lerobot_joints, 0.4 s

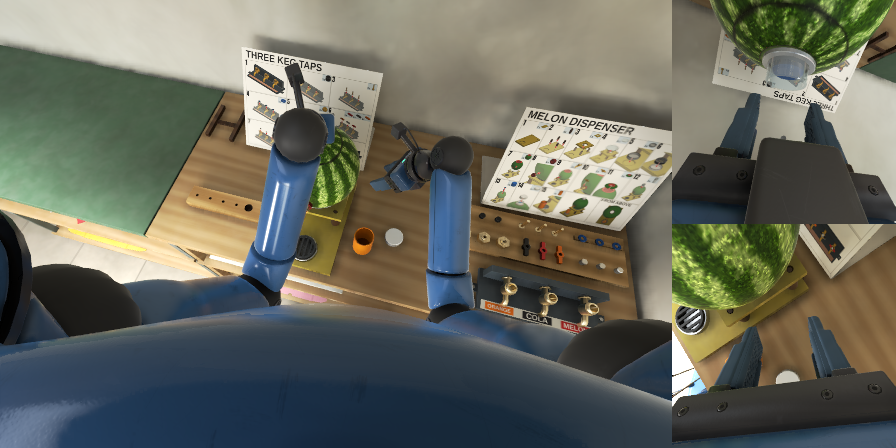R joints -6 7 114 25 -98 139, 517 -74 212, 30 45 -84, 83 -56 -1, 50. L joints -24 12 133 -21 -102 -163, 536 98 363, 72 7 -69, -10 100 0, 50. Torso joints 741. Base. Camera 91 6 864, 40 4 -91, 9 -100 0
{"right_j1.pos": -6.2, "right_j2.pos": 6.8, "right_j3.pos": 113.9, "right_j4.pos": 25.1, "right_j5.pos": -97.7, "right_j6.pos": 138.9, "right_grip.pos": 53, "left_j1.pos": -24.2, "left_j2.pos": 12.0, "left_j3.pos": 133.3, "left_j4.pos": -21.3, "left_j5.pos": -102.1, "left_j6.pos": -163.0, "left_grip.pos": 53, "t1.pos": 741.5, "forward.pos": 0.0, "left.pos": 0.0, "turn_left.pos": 0.0}

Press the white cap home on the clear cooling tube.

{"right_j1.pos": -5.9, "right_j2.pos": -5.1, "right_j3.pos": 117.0, "right_j4.pos": 19.6, "right_j5.pos": -80.0, "right_j6.pos": 147.6, "right_grip.pos": 83, "left_j1.pos": -18.9, "left_j2.pos": 12.9, "left_j3.pos": 140.0, "left_j4.pos": -22.0, "left_j5.pos": -108.0, "left_j6.pos": -166.1, "left_grip.pos": 53, "t1.pos": 741.5, "forward.pos": -0.1, "left.pos": 0.0, "turn_left.pos": 0.0}
